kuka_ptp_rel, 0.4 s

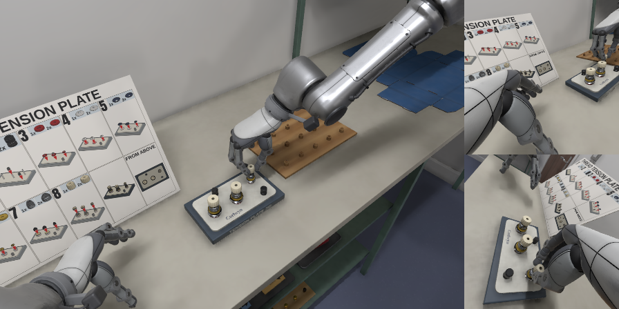R joints 105 75 -126 128 69 -15 27, 558 -206 77, -1 0 -100, 55 84 -1, 9, tips 16 36 134, 26 61 135, 6 62 135, -11 46 62. L joints 63 75 -72 117 -106 26 -134, 532 128 78, -6 -46 -89, -91 40 -15, 104, tips 9 10 133, 25 -112 135, 6 -113 135, -11 -113 131. Torso joints 679. Base. Camera 189 160 601, 56 -47 -68, -67 -74 -4

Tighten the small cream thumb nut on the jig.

R: PTP_REL {A1 -14.66, A2 2.36, A3 15.57, A4 4.94, A5 -24.30, A6 -20.39, A7 36.43}
R: GRIP(0.0)
L: PTP_REL {A1 -0.04, A2 0.04, A3 -0.02, A4 0.00, A5 0.04, A6 -0.07, A7 -0.07}
